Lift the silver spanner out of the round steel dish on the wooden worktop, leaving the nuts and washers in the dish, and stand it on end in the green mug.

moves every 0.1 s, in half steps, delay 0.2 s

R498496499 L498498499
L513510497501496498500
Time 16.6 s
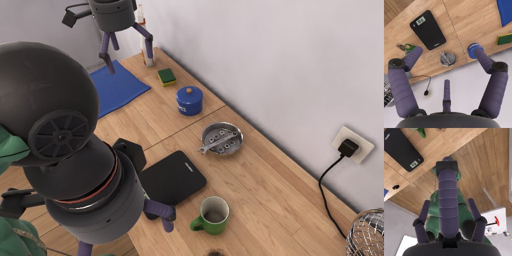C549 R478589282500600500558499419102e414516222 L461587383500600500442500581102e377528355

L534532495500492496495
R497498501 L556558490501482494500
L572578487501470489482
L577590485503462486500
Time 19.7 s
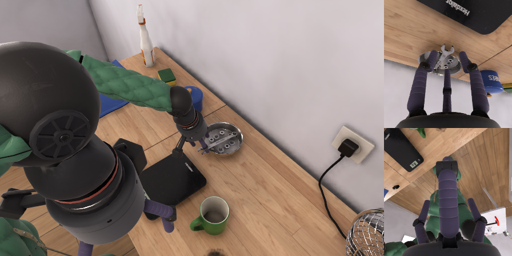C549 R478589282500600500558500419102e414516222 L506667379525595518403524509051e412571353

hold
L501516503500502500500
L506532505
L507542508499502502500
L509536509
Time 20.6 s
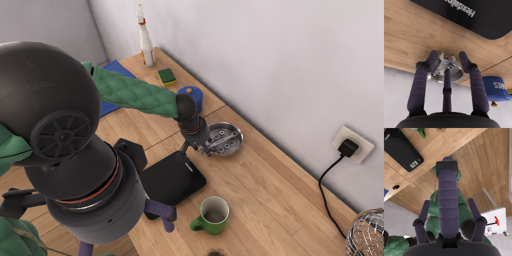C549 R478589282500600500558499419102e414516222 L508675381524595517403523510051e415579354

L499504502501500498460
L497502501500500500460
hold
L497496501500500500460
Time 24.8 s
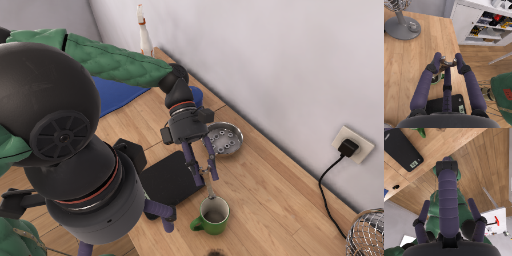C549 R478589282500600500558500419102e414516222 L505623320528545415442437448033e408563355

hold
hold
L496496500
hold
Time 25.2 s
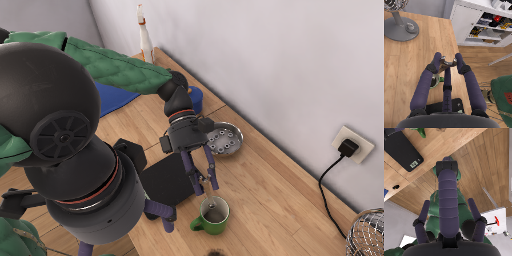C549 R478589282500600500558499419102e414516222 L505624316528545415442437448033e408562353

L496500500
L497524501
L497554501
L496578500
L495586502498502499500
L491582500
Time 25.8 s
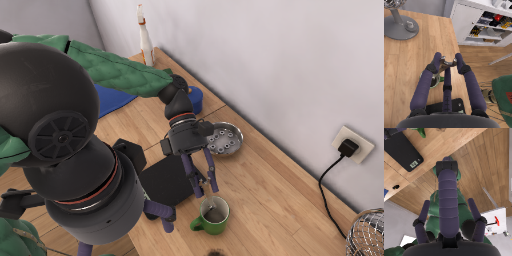C549 R478589282500600500558499419102e414516222 L505630316528545415442437448033e410566354

L489572499
L487556498
L489542499
L491526500
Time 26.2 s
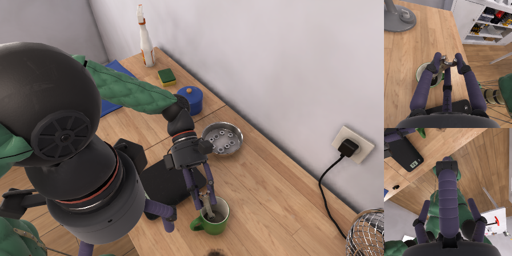C549 R478589282500600500558499419102e414516222 L504645316527544414442437449033e413575355

L491516500
L494506499
hold
hold
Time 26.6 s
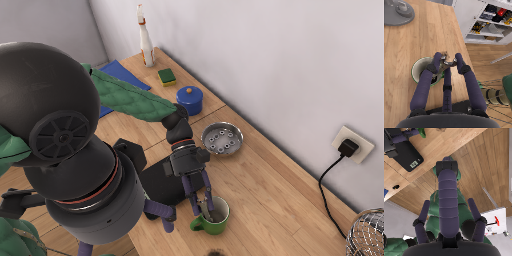C549 R478589282500600500558500419102e414516222 L503651316527544414442437449033e413577355

hold
L496496500500500500534
hold
hold
hold
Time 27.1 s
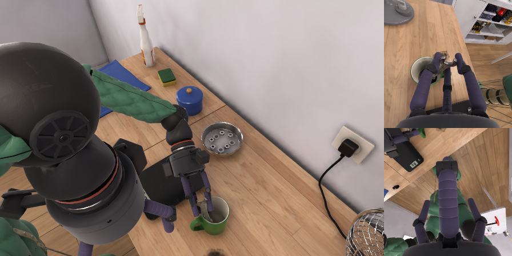C549 R478589282500600500558500419102e414516222 L503651316527544414442437449033e413577355

L497498501
hold
L495490511
L487476530
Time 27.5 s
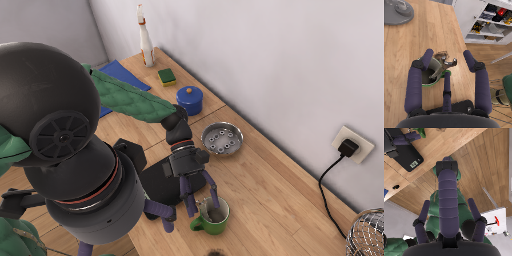C549 R478589282500600500558499419102e414516222 L503651316527544414442437449067e413577355

L479456550
L474436565
L475420568
L479412561
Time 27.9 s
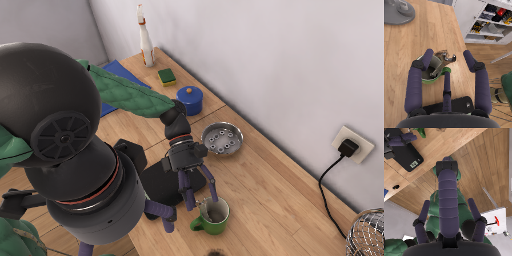C549 R478589282500600500558500419102e414516222 L501647321527544415442437449067e410573359

L481416547
L487424534
L489442521
L495468511
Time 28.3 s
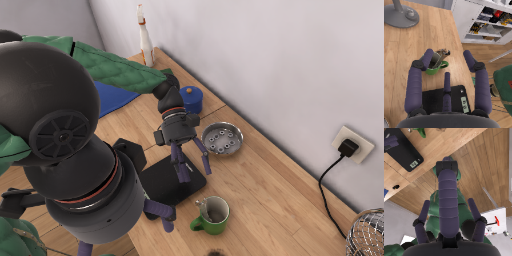C549 R478589282500600500558499419102e414516222 L498634331527544415442437449067e406567362

hold
hold
hold
hold
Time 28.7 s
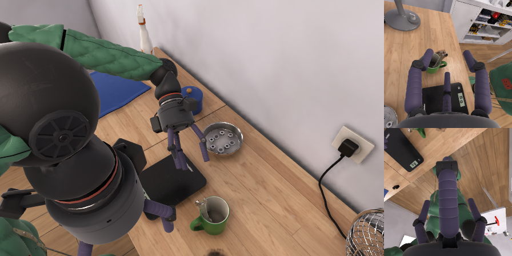C549 R478589282500600500558499419102e414516222 L497627334527544415442437449067e404564363

L496496500
hold
hold
hold
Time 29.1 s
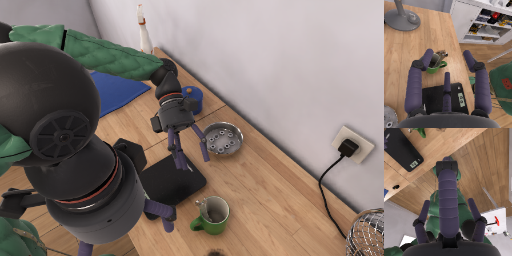C549 R478589282500600500558499419102e414516222 L497627334527544414442437449067e404564363

hold
hold
hold
hold
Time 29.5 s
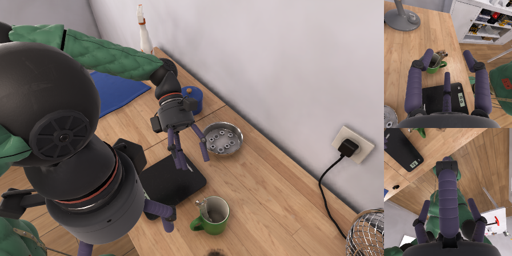C549 R478589282500600500558499419102e414516222 L497627334527544414442437449067e404564363

done
